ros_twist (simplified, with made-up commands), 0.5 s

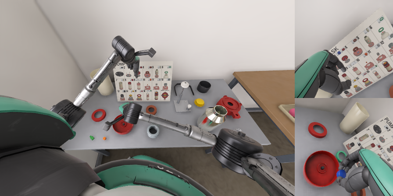R 308 227 839, 2 0 -100, 63 78 1, 15, tips 15 31 124, 24 60 125, 6 62 125, -10 42 56, -22 42 50. L 518 239 984, 0 0 -100, -96 -27 0, 12, tips 15 -28 125, 15 -66 125, 6 -44 74, -10 -40 66, -22 -39 59. Base. Head 19 48. Camera 106 26 1343, 57 22 -79, 32 -95 -2

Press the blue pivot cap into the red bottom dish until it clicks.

right_twist: {linear: {x: -0.022, y: 0.078, z: -0.122}, angular: {x: 0.00, y: 0.00, z: 0.00}}
right_gripper: {position: 0.000}
right_thumb: {thumb_x: 0.000, thumb_y: 0.000, thumb_z: 0.000}
right_index: {index_x: 0.000, index_y: 0.000, index_z: 0.000}
right_middle: {middle_x: 0.000, middle_y: 0.000, middle_z: 0.000}
right_ring: {ring_x: 0.000, ring_y: 0.000, ring_z: 0.000}
right_little: {little_x: 0.000, little_y: 0.000, little_z: 0.000}
left_twist: {linear: {x: 0.000, y: 0.000, z: 0.000}, angular: {x: 0.00, y: 0.00, z: 0.00}}
left_gripper: {position: 0.012}
left_thumb: {thumb_x: 0.000, thumb_y: 0.000, thumb_z: 0.000}
left_index: {index_x: 0.000, index_y: 0.000, index_z: 0.000}
left_middle: {middle_x: 0.000, middle_y: 0.000, middle_z: 0.000}
left_ring: {ring_x: 0.000, ring_y: 0.000, ring_z: 0.000}
left_little: {little_x: 0.000, little_y: 0.000, little_z: 0.000}
cmd_vel: {linear: {x: 0.000, y: 0.000}, angular: {z: 0.000}}
head: {pan: 0.00, tilt: 0.00}
